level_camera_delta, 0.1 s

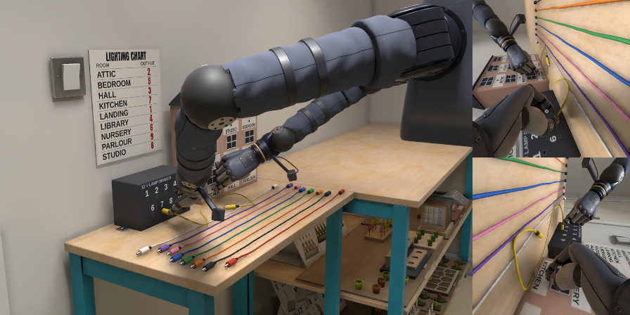R -55 377 1367, -69 61 39, -49 -1 -87, 0, tips 13 43 124, 17 50 125, 6 45 63, -10 43 56, -22 42 51. L -149 377 1172, -65 64 42, -54 0 -84, 1, tips 15 -36 124, 16 -58 125, 7 -44 74, -9 -40 64, -21 -39 58. Base. Camera 1199, 0 21 98, 100 1 0

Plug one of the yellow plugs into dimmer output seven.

R500500500t505524489i504475487m500499500r500500500l501500501 L500506499500500500501t500501500i500499500m500500500r500500502l500500500 B500500500
